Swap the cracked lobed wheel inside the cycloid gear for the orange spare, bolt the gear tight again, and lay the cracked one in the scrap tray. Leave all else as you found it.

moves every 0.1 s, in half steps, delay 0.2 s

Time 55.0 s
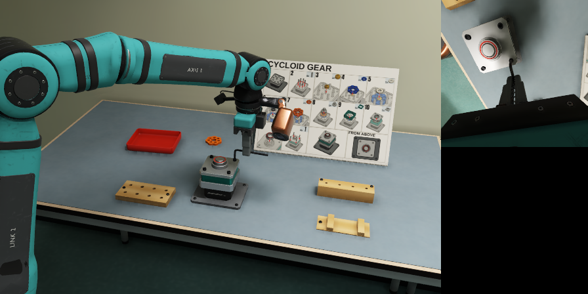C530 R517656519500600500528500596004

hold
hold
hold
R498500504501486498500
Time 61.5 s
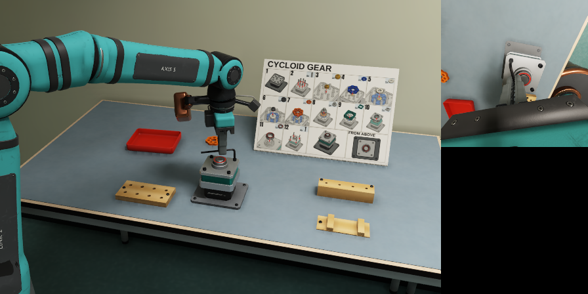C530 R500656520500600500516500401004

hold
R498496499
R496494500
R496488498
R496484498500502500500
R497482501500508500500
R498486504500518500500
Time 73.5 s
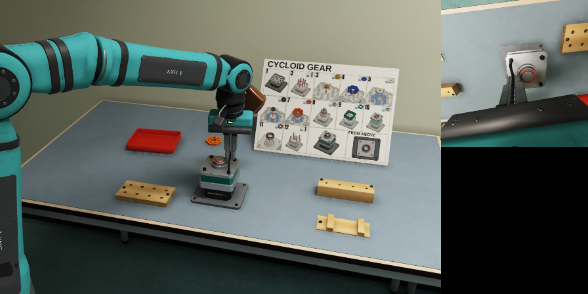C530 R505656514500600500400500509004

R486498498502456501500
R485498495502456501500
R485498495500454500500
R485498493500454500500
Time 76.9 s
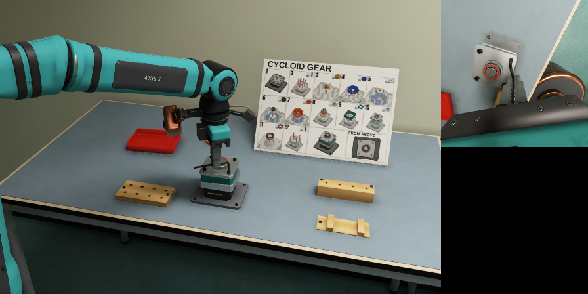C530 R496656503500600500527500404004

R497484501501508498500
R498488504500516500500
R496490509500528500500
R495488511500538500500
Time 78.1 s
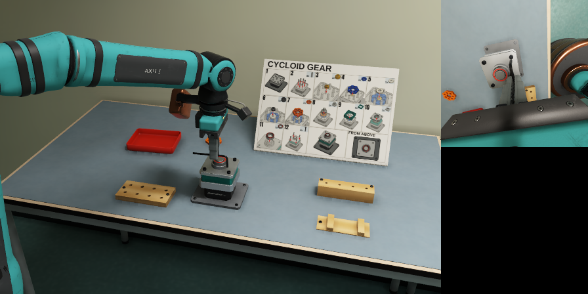C530 R495653508500600500474500403004

R496498514500546500500
R496498514500546500500
R496496514500548500500
R496496514500548500500
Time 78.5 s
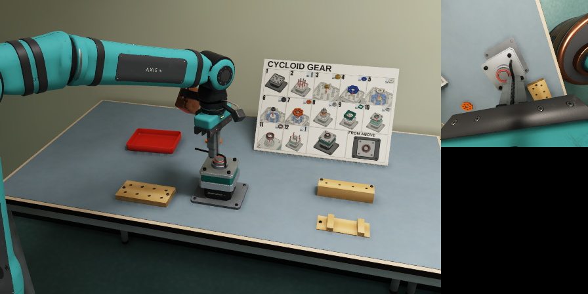C530 R494653511500600500448500415004

R497496512501548498500
R498496510501548498500
R496496509501548498500
R498498510502548501500
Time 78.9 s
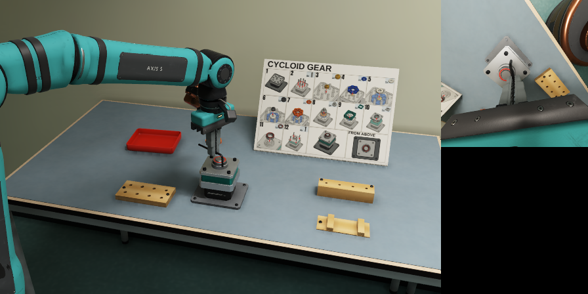C530 R494653513500600500426500433004

R496498509500548500500
R497496507500548500500
R497496505500548500500
R499496506500548500500
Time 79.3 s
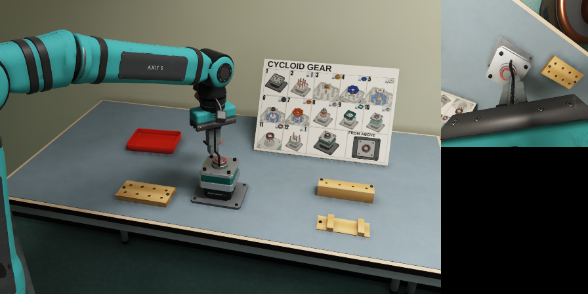C530 R494653515500600500410500456004

R499498506500548500500
R499498506501548498500
R498496504501548498500
R499496502501546498500
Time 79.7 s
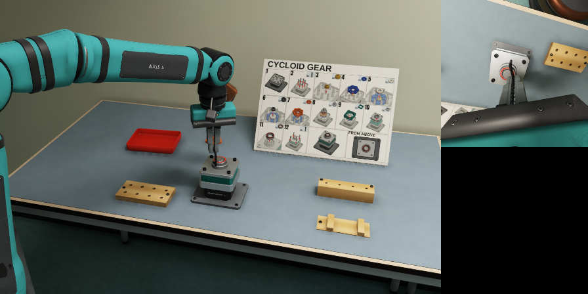C530 R494653516500600500401499484004

R500496500500546500500
R500498500500548500500
R501498498500548500500
R499498497500548500500
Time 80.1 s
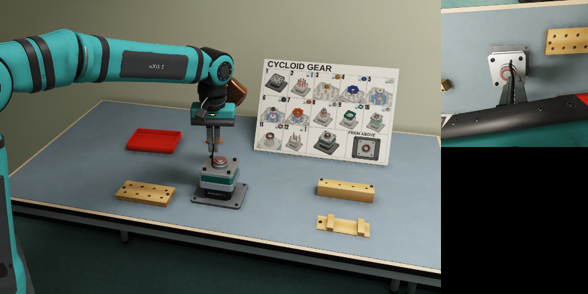C530 R494652517500600500401500511004

R500496496500548500500
R500496496500548500500
R500496496500548500500
R501496494500548500500
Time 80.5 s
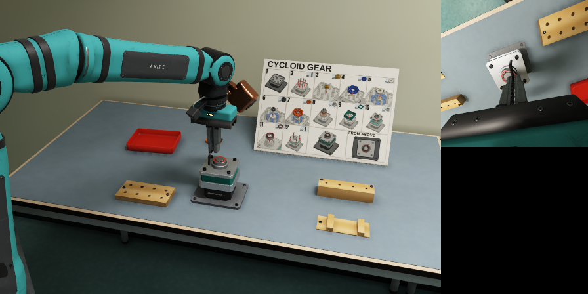C530 R494653517500600500408500539004

R502496492500548500500
R501498489500548500500
R501498489499548497500
R501498489499548497500
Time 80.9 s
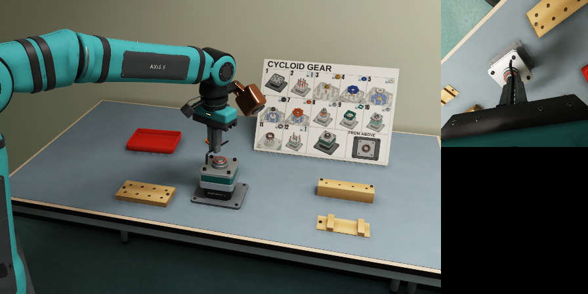C530 R495652516499600500423499564004

R501500489498548499500
R501502487500548500500
R501504487500548500500
R501504487500546500500
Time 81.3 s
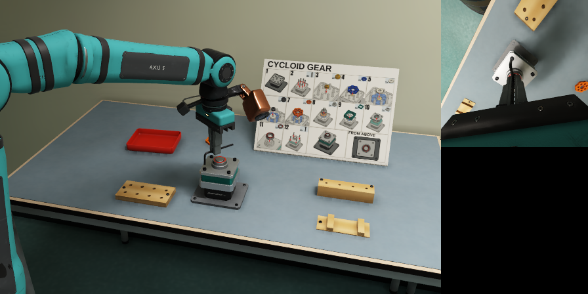C530 R495653514500600500444500583004

R501504489500540500500
R500502491500530500500
R499504493500518500500
R499504497
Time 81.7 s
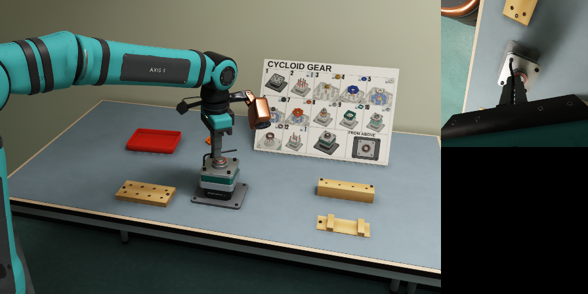C530 R496654512500600500467500595004

hold
R500500500
hold
hold
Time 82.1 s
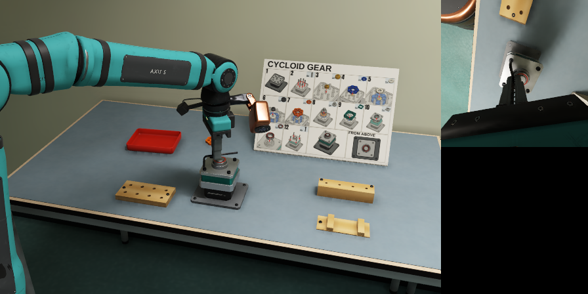C530 R496655512500600500473500596004

R497498497
R497500497
R497502497
R498502499
R498502499
R499502497
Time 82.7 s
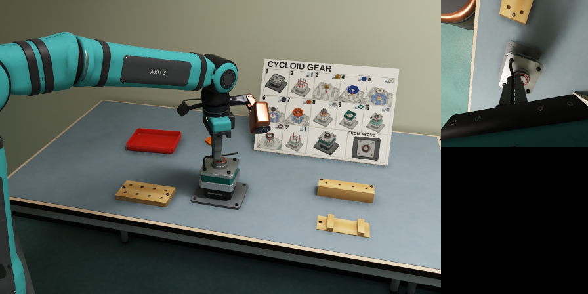C530 R496655512500600500473500596004

R499502497
R499504497
hold
hold
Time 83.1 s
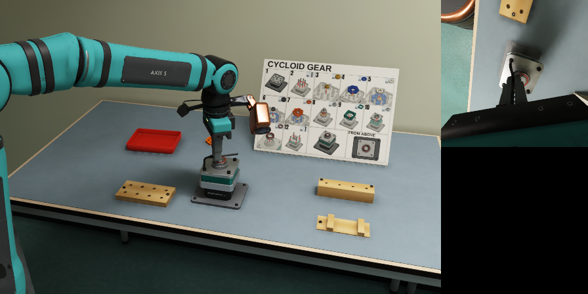C530 R496656512500600500473500596004

hold
R496498500500492500500
R494498504500482500500
R493498506500474500500
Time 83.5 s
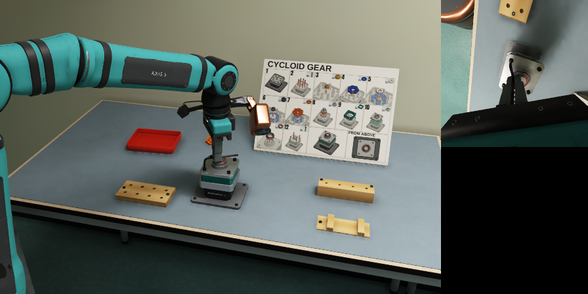C530 R496657512500600500473500596004

R492498507500470500500
R492498507500470500500
R493498506500472500500
R494498504500480500500
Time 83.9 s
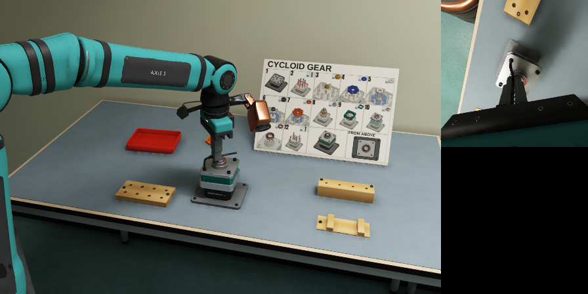C530 R496657513500600500459500591004

hold
hold
hold
hold
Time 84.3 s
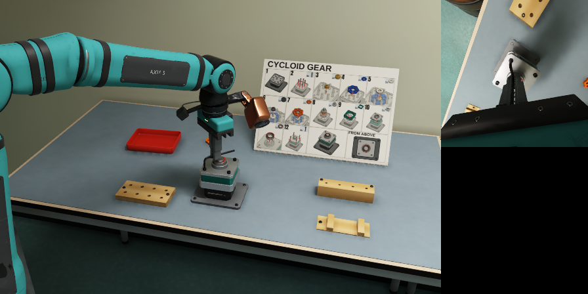C530 R496656514501600500449501586004

R496498500501490503500
R495498502501480503500
R494498504499474502500
R491498505500470500500
R491498505500470500500
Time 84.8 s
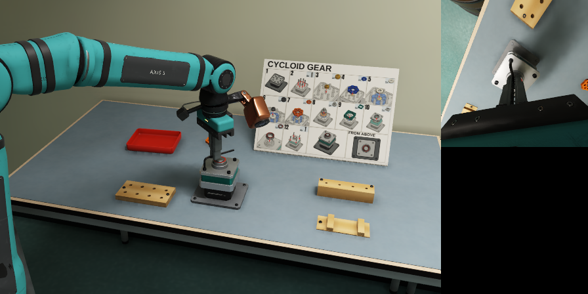C530 R495657514500600500445500584004

R491498505500470500500
R492498503499470502500
R492498503499472502500
R493498501499480502500
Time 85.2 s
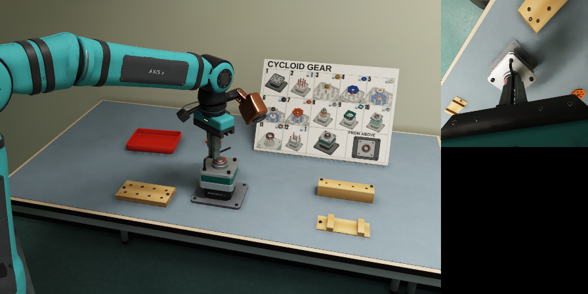C530 R494656516501600500432500573004

hold
R496498498500496500500
hold
hold
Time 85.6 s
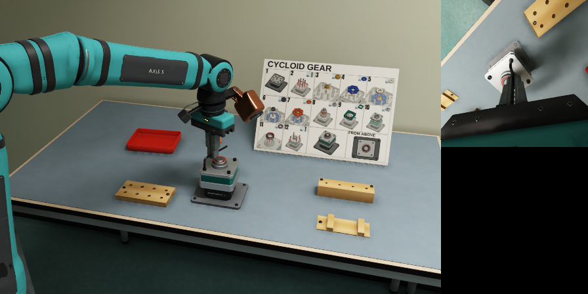C530 R494657516500600500423500564004

hold
R496498500500490500500
R493498501500480500500
R490498502500474500500
R490498502500472500500
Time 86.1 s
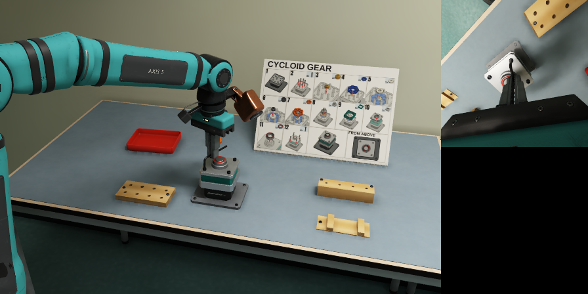C530 R494656516500600500422500563004

R490498502499470502500
R490498502499470502500
R490498502499470502500
R488498501500472500500
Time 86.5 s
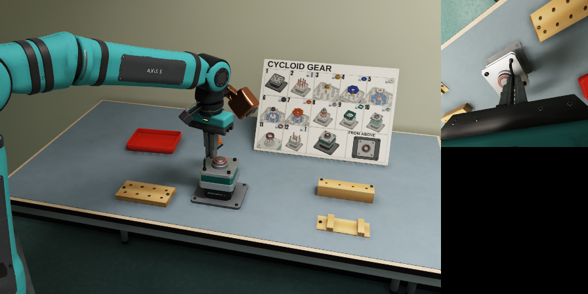C530 R492656517501600500413500549004

R488498501500472500500
R489498499500472500500
R492498498500480500500
hold
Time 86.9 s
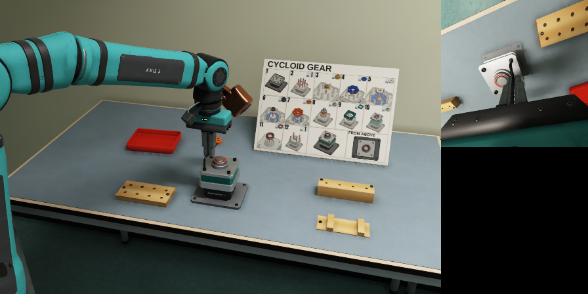C530 R491656518500600500406500533004

hold
hold
R492498498500484500500
R487498499500468500500
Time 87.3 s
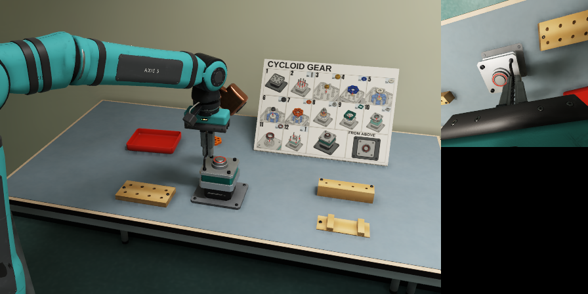C530 R490656518500600500403500525004

R485498500500458500500
R483498499499454502500
R483498499499454502500
R484498497499452502500
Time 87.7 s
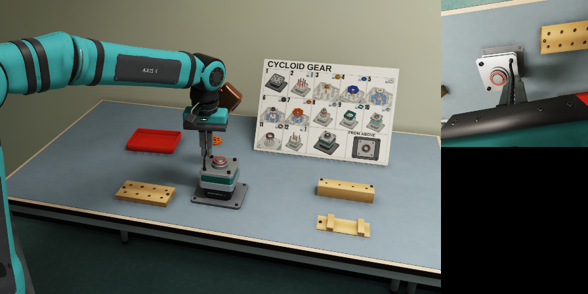C530 R489656518501600501401500511004

R484498497500452500500
R485498495500452500500
R485498495500454500500
R485500493500454500500
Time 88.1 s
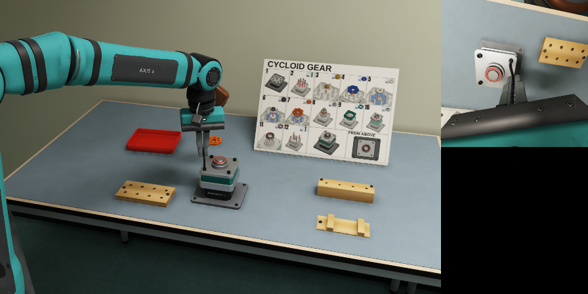C530 R487656518500600500401500483004

R485500493500454500500
R484500491500454500500
R485500489500454500500
R485498489499452502500
